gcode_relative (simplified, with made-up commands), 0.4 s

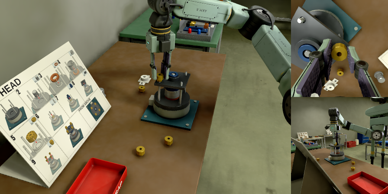R 683 -106 185, 0 0 -100, 78 63 0, 26. Base. Camera 451 713 643, 28 -79 -55, -95 -32 -1

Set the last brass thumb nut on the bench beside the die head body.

G91 G1 X-0.4 Y-0.1 Z0.1 A0.1 B-0.1 C47.7 S18.2
